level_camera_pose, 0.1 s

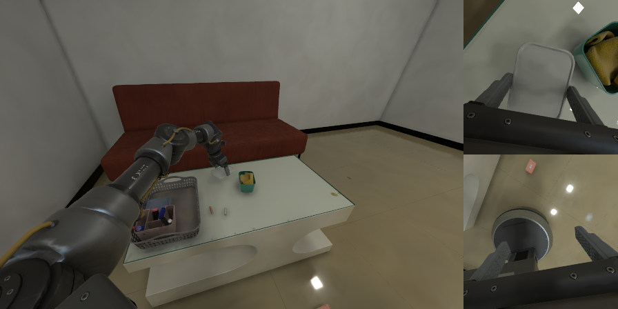R 331 235 14, 0 100 0, 88 0 -48, 110. L -56 520 724, 22 95 22, 70 0 -72, 91. Camera 1040, 0 50 87, 100 0 0
R583559253500600500588500452110 L486630431522595522570500428091

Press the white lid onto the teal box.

L495624429517595525583500444081
